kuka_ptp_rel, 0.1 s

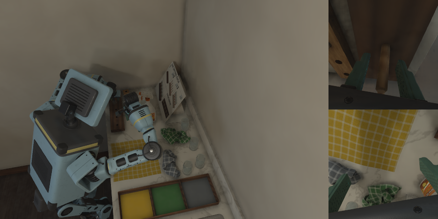R joints 129 33 -66 108 -67 115 -98, 407 -146 268, 0 0 -100, 0 100 0, 110. L joints 130 48 -109 106 -106 88 -70, 545 317 66, 26 33 -91, -78 62 1, 42. Torso joints 424. Base. Camera -114 -1002 1396, 47 52 -71, 75 -66 1

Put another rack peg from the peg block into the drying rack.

R: PTP_REL {A1 0.01, A2 0.06, A3 0.03, A4 0.09, A5 0.04, A6 -0.01, A7 0.05}
L: PTP_REL {A1 1.22, A2 0.20, A3 0.80, A4 0.62, A5 1.15, A6 1.43, A7 -0.23}
